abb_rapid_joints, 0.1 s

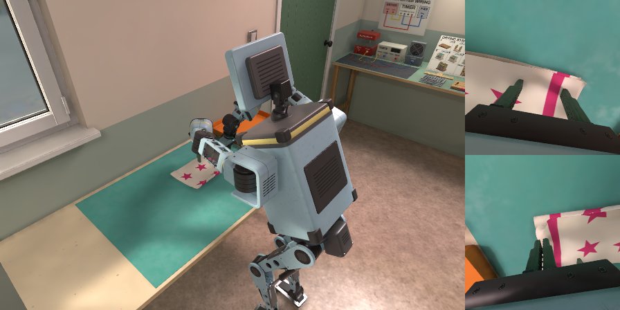R joints 130 22 -123 104 -90 56 -106, 494 -89 61, 13 5 -99, -10 99 4, 4. L joints 111 -10 -113 39 104 -71 -133, 612 -28 18, 4 0 -100, -1 -100 0, 75. Torso joints 416. Base. Camera -518 945 1091, 56 -59 -58, -74 -67 -2
T_ROB_R: MoveAbsJ [130.4,22.2,-122.8,104.1,-90.2,56.4,-105.6], vmax, fine, tool0;
T_ROB_R: g_MoveTo 4.0;
T_ROB_L: MoveAbsJ [111.3,-9.6,-113.4,39.1,103.7,-70.9,-132.7], vmax, fine, tool0;
T_ROB_L: g_MoveTo 75.1;
Set_torso [415.7];
Set_base [0.0,0.0,0.0];

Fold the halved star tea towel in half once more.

T_ROB_R: MoveAbsJ [130.7,20.1,-122.6,101.9,-85.8,59.2,-102.9], vmax, fine, tool0;
T_ROB_R: g_MoveTo 1.0;
T_ROB_L: MoveAbsJ [111.5,-9.7,-113.6,39.1,103.6,-71.1,-132.5], vmax, fine, tool0;
Set_torso [414.2];
Set_base [0.0,0.1,0.0];
